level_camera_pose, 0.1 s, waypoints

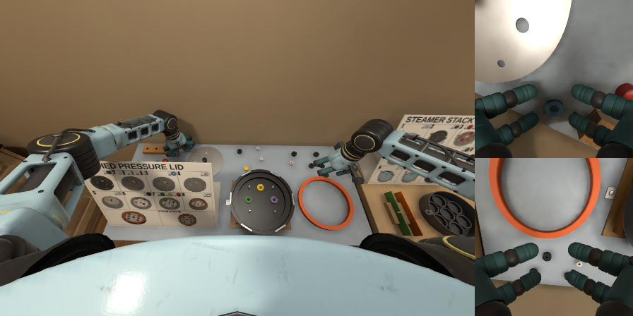R 341 544 248, 0 100 0, -99 0 -12, 29, tips 19 -23 109, 19 22 109, -19 22 109, -19 -23 109. L -274 672 416, 0 100 -1, -85 0 -52, 34, tips 19 25 110, 19 -25 109, -19 -25 109, -19 25 109. Base. Head 0 60. Camera 680, 0 87 49, 100 0 0
R585636312500600500401500488029t500500500i500500500m500500500r500500500 L432668354500600499415500448034t500500500i500500500m500500500r500500500 B500500500 E500500

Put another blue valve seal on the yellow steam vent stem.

Rt500501500 L432671354500600500415500448034i500500501 B500499500 E501498
